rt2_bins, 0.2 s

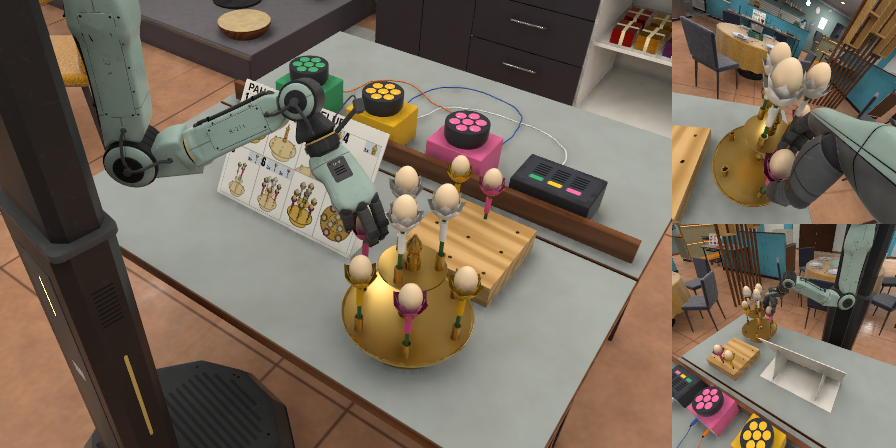R 313 -347 249, 22 -7 -97, -32 -95 -1, 51, tips 19 20 149, 31 91 150, 8 89 149, -14 51 67. Base. Camera -371 -978 1060, 52 54 -66, 72 -69 0

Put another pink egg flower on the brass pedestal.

0 127 128 124 128 128 128 176 128 128 128 128 128 128 128 128 128 128 128 128 128 128 128
